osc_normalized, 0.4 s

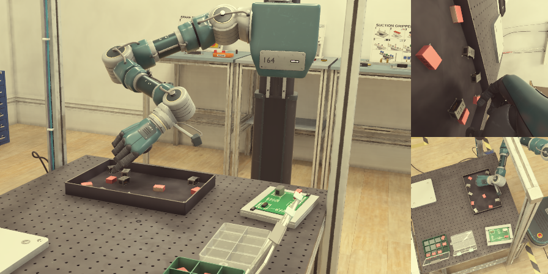R 452 -367 793, -12 -65 -75, 98 -17 0, 24, tips 15 19 124, 15 74 126, 7 43 74, -10 40 66, -21 39 60. Base. Camera 1631 69 1205, -95 -17 -26, -19 98 3

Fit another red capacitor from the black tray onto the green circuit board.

[-0.003, -0.112, -0.055, -0.100, 0.025, 0.003, 0.50, 0.000, 0.000, 0.000, 0.000, 0.000, 0.000, 0.000, 0.000, 0.000, 0.000, 0.000, 0.000, 0.000, 0.000, 0.000, 0.000, 0.000, 0.000]
